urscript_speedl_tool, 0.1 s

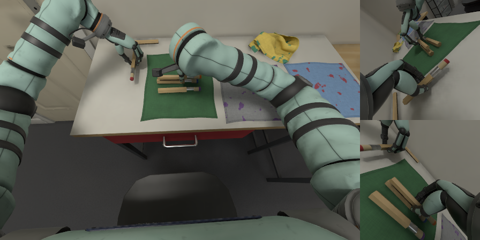R 10 351 323, 0 100 2, -6 -2 100, 12, tips 13 26 105, 18 50 106, 4 50 106. L -164 356 390, 3 100 0, -100 3 -5, 10, tips 13 -28 104, 18 -50 105, 4 -51 105. Base. Head -3 52. Camera 1243, 1 91 41, 100 -1 0

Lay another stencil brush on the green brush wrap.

speedl(in_tool([0.053, -0.040, 0.004, 0.00, -0.01, 0.05]), a=5) # right
rq_move(255) # right
set_thumb([0.000, 0.000, 0.000]) # right
set_index([0.000, 0.000, 0.000]) # right
set_middle([0.000, 0.000, 0.000]) # right
speedl(in_tool([0.000, 0.000, 0.000, 0.00, 0.00, 0.00]), a=5) # left
rq_move(255) # left
set_thumb([0.000, 0.000, 0.000]) # left
set_index([0.000, 0.000, 0.000]) # left
set_middle([0.000, 0.000, 0.000]) # left
set_base([0.000, 0.000, 0.00])
set_head([0.00, 0.00])
